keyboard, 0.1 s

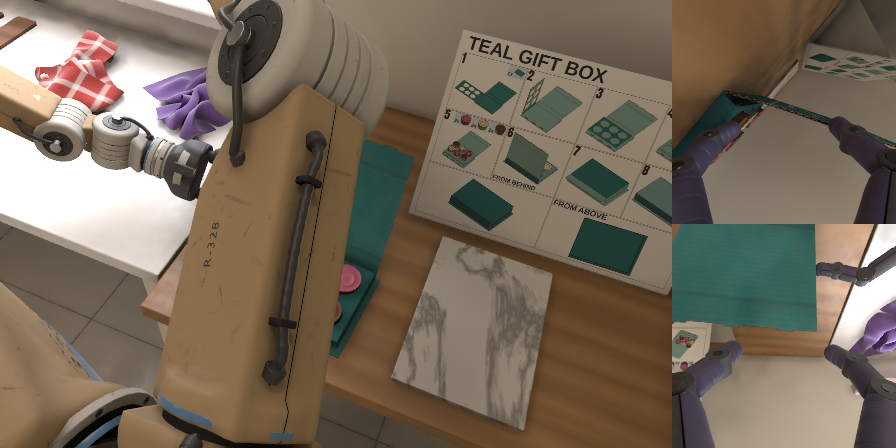R -2 475 626, 16 92 37, -92 0 39, 73, tips 0 -45 146, 0 44 147. L -75 643 598, 95 22 -22, 31 -72 62, 78, tips 0 48 146, 0 -47 146. Base. Camera 710, 5 76 65, 100 -6 0

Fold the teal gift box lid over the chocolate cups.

L> a1 r2 s3 i3 e1 l2 z14 thumb 0 1 0 index 0 -2 0
